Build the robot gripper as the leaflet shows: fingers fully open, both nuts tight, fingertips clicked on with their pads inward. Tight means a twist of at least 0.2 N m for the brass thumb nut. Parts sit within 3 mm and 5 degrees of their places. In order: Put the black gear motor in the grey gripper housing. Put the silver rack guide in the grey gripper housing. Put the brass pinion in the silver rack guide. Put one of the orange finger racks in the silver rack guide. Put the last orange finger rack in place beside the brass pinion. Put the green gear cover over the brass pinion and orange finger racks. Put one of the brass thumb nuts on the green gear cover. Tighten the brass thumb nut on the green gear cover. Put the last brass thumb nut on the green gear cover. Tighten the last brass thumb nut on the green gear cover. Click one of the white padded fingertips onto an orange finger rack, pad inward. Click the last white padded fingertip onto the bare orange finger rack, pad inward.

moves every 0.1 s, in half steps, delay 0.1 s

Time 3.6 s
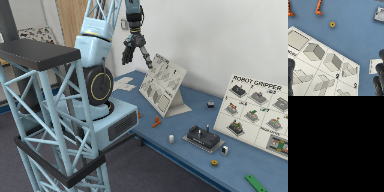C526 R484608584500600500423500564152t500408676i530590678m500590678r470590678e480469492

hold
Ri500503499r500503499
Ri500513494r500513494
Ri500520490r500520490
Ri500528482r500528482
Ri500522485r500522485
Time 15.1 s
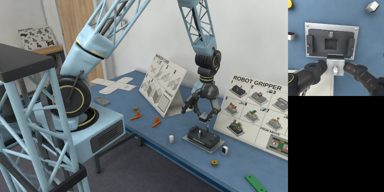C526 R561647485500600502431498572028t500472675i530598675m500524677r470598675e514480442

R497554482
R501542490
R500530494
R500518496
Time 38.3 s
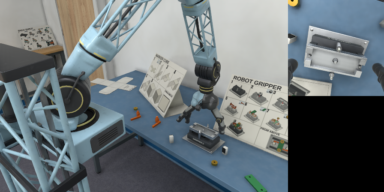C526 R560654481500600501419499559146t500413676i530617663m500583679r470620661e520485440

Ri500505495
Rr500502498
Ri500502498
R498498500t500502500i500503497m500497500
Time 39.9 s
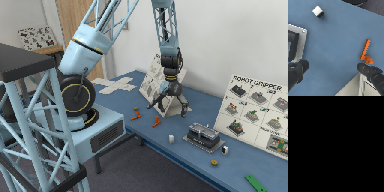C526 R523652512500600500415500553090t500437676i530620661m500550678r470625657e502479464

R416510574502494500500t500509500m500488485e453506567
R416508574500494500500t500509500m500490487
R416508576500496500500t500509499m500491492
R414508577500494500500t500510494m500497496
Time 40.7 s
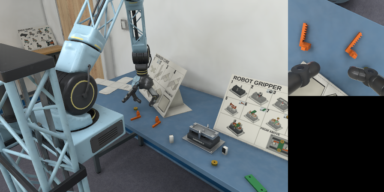C526 R488655544500600500412500547046t500461664i530620661m500531660r470625657e482482490

R414510574502494502500t500501503i500503497m500495499r500498502
R410508575500494500500t500495504i500505496m500499500r500500501
R410506575500496500500t500498499
R414504574500494500500t500502496
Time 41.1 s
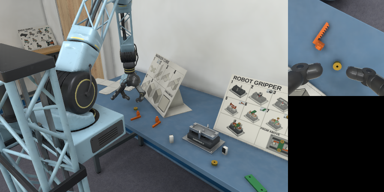C526 R470657559500600500410500544041t500463662i530620661m500528660r470625657e472487500

R420506572t500504496
R418506574502494500500t500504498r500501499
R412506579502494500500t500503500m500501500
R412502579
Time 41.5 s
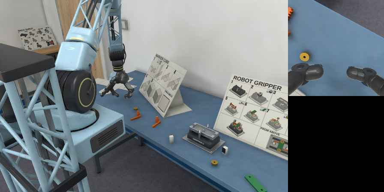C526 R452658575500600500408500540039t500467658i530623659m500529660r470623658e462492509

R410502579502496500500
R408506577502494500500r500502498
R406510575500494500500
R406512573500494500500i500502498
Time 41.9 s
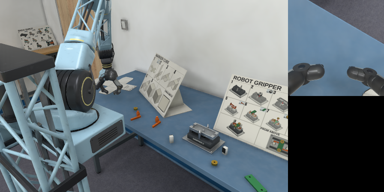C526 R434659591500600500407500537038t500468658i530623659m500530660r470623658e452500518

R410512573502494500500
R412510575
R414510574502496500500i500503497
R416510572502494500500
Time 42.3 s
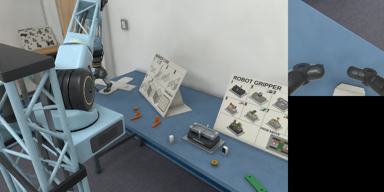C526 R415661607500600500406500534038t500468658i530622659m500530660r470623659e442510526

R418508574502494500500
R418506576502494500500
R416506574
R418506570502496500500
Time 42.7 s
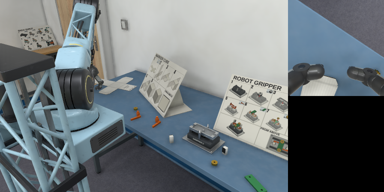C526 R398663622500600499405501530038t500468658i530623659m500530660r470623659e431524534

R429504563502496500500
R439506557502496500500
R450508546502496500500
R459510535
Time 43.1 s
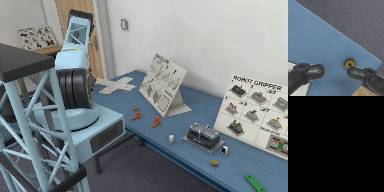C526 R383664635501600499404501528038t500468658i530623659m500530660r470623659e421540539

R470510524
R477510516
R487506509
hold
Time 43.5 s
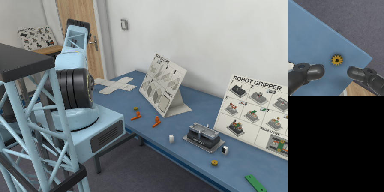C526 R377667640501600500404501527038t500468658i530623659m500530660r470623659e415551540

hold
hold
R500518502500484502500
R500536504500470502500
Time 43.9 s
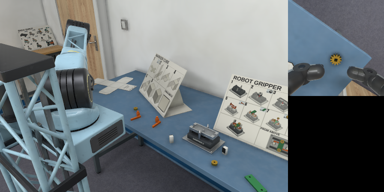C526 R377667640501600500403500526038t500468658i530623659m500530660r470623659e414552540

R502544504500476500500
R502536504
R502526500
R502520498
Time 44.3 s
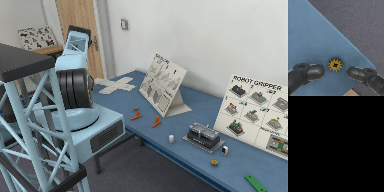C526 R377675641500600500401500512038t500468658i530623659m500530660r470623659e414559542

R502512498
R500506498
hold
hold
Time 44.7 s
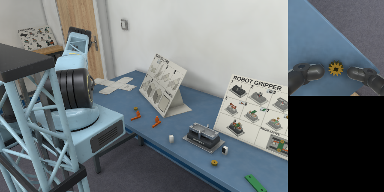C526 R377677641500600500401500513038t500468658i530623659m500530660r470623659e414560542

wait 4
R502498498
hold
hold
hold
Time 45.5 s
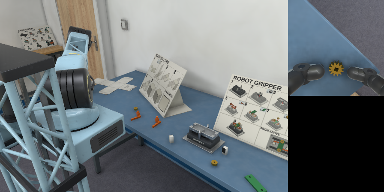C526 R377677641500600500401500513038t500468658i530623659m500530660r470623659e414560542

Rt500502500i500502498m500498500r500502498
Rt500505500m500495500
hold
R500500500t500505499m500495500
Rm500495500
Rt500503500m500495500
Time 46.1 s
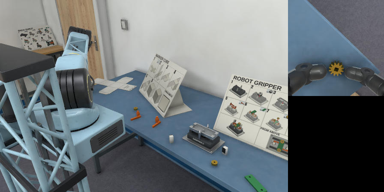C526 R377677641500600500401500513029t500472658i530622660m500525660r470622659e414560542

Rm500495500
Rt500503500m500495500
Rt500504500m500495500
Rm500500501
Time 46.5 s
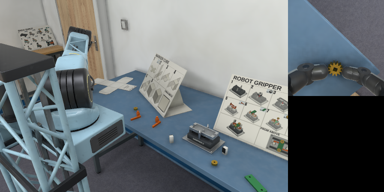C526 R377677641500600500401500513021t500475658i530622660m500519660r470622659e414560542

Rt500501499m500498499r500502498
Rt500502498i500500499m500495497r500499500
Rt500501498i500497502r500497502
Rt500503499i500496503m500494498r500497503
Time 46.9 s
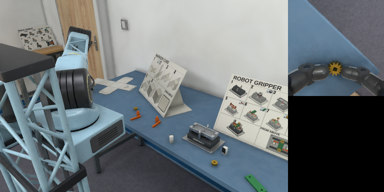C526 R377677641500600500401500513019t500476658i530620661m500519660r470619662e414560542

R500498498i500498501m500494498r500499501
R500494498i500501500r500500499
R500492500t500504498i500501499m500493497r500497502
R502482500t500505497i500499500m500492496r500496503
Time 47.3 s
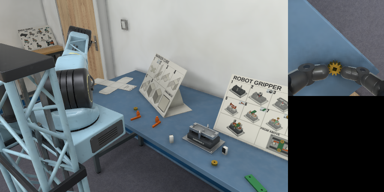C526 R377677640500600500401500513019t500476658i530613667m500518660r470615665e414559542

R502474498t500506497i500496503m500491496r500492505
R502466498i500492505r500492505
R502468500i500492505r500493505
R500480502t500504498i500496503m500493497r500492504
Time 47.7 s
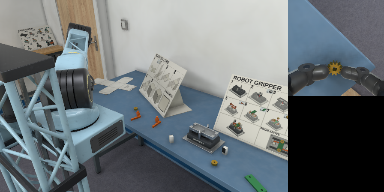C526 R378671640500600500401500513019t500476658i530608670m500518660r470607670e415556541

R500494500t500503499i500498501m500495498r500496502
Ri500501499r500503498
Ri500506495r500503498
R502498498i500511493r500502498
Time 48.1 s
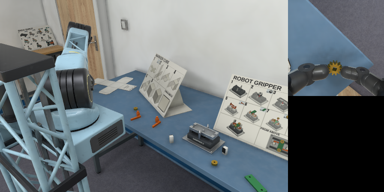C526 R378670641500600500401500513019t500476658i530602674m500518660r470605671e415554541

R509488493r500501499
R519478483500502500500
R537474469
R552478452500504500500t500504498r500499500
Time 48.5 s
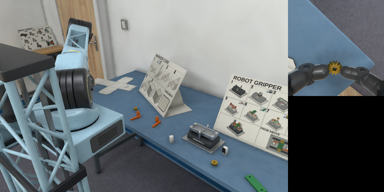C526 R380667638500600500401500514019t500476659i530611668m500518660r470607670e417550541

R571482439500504500500i500501499m500494497r500497502
R586482428500506502500r500495503
R590486423500506502500t500505498i500499501m500493497r500493504
R586492421500506500500i500499500m500492496
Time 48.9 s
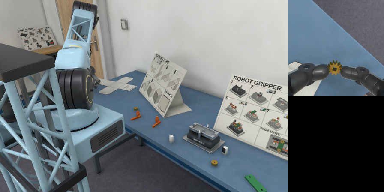C526 R395664625500600501401500517019t500476659i530610669m500518660r470604672e428531536

R584498420498506500500t500506497i500499500m500491496r500494503
R586500424498506500500r500495502
R592498427498506500500i500494503
R590496425498506500500t500505497i500492504m500492496r500497501
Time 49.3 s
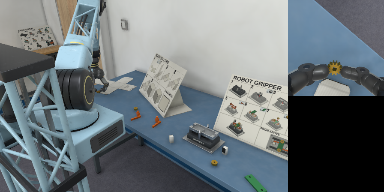C526 R413663609500600502402499521019t500476659i530608670m500518660r470597675e439516530

R588494423498506500500t500505498i500492504m500493497
R588494423t500504498i500494503m500494497r500501500e539450463
R590494427500506500500i500498501m500495497r500505498e539454463
R590492429500506498500m500494497e545460463
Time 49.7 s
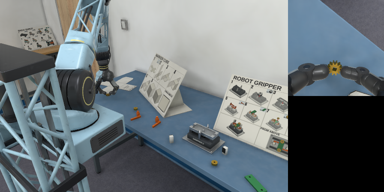C526 R431662593500600502403499524019t500476659i530599674m500518660r470596676e449505522

R592492427498506498500t500503499i500503499m500496498r500505497e551462464
R590492425498506500500t500503498i500505498m500495497r500505497e549464462
R588490425498506500500i500505497m500496498r500506497
R588490425498506500500i500504498
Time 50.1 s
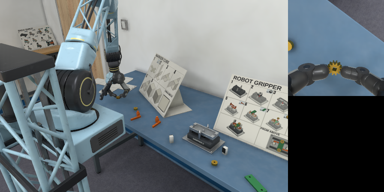C526 R450661578500600502404500529019t500476659i530603673m500518660r470602673e459496514

R588492425500506500500m500495498r500503498
R588494425500506500500
R588496423498506500500i500501499r500502499
R588494423498506500500
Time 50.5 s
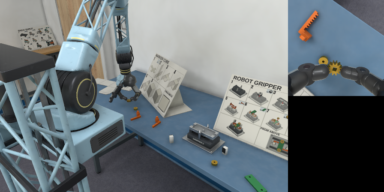C526 R468659562500600502406500533019t500476658i530606671m500518660r470605671e469490505

R590494421500506500500
R592494423500506498500
R592496421498506498500
R588500423498506500500
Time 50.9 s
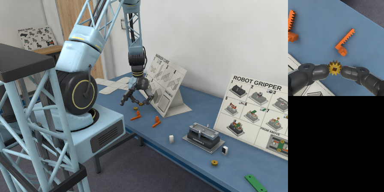C526 R487658546501600502407500537019t500476658i530607670m500518660r470607670e480486495

R590498425500506500500
R592496425500506500500
R590494427500506500500
R588496425500506500500
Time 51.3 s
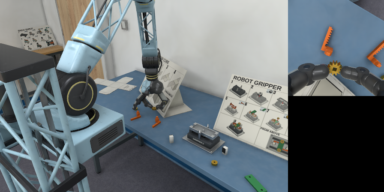C526 R506658530501600502409500541019t500476658i530607670m500518660r470607670e491483484

R588496425500506498500t500504498i500498501m500494497r500498501
R590494425500506498500t500503498m500495497
R590492427500506498500t500504498i500498501m500494497r500497501
R590490425500506500500t500503498m500495497
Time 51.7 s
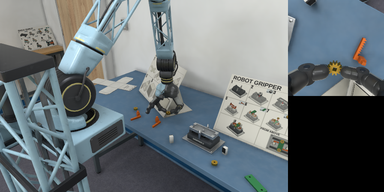C526 R524657515501600503410500545019t500476658i530605671m500518660r470606671e502482471

R588492425500506500500t500504498i500499501m500494497r500499501
R588494425500506500500i500497502m500493497r500497502
R586498428500506498500t500505498i500494503m500493496r500495503e535506441
R582500432500506498500i500494503m500492496r500494503e532508446
